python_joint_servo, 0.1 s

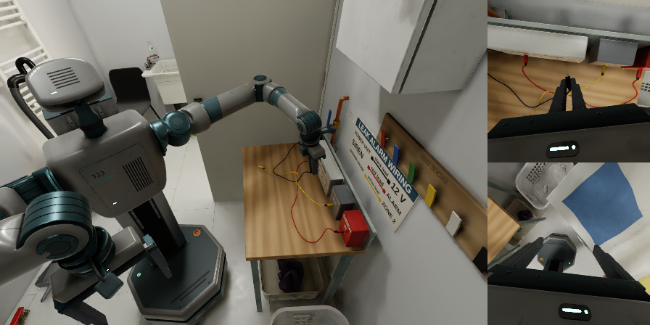R joints 115 30 -89 108 -65 95 -100, 512 -101 348, 0 0 -100, 0 -100 0, 128. L joints 55 94 -56 111 79 -87 85, 435 644 147, 8 19 -98, 92 -40 0, 12. Torso joints 622. Base. Camera 816 -8 848, -60 44 -66, 65 76 -8
right.servo_j([2.013, 0.524, -1.560, 1.892, -1.134, 1.666, -1.750])
right.gripper.move(0.128)
left.servo_j([0.956, 1.633, -0.974, 1.946, 1.387, -1.522, 1.489])
left.gripper.move(0.012)
torso.move(0.622)
base.move(0.000, 0.000, 0.000)

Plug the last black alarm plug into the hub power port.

left.servo_j([1.024, 1.691, -0.965, 1.981, 1.444, -1.576, 1.438])
left.gripper.move(0.000)
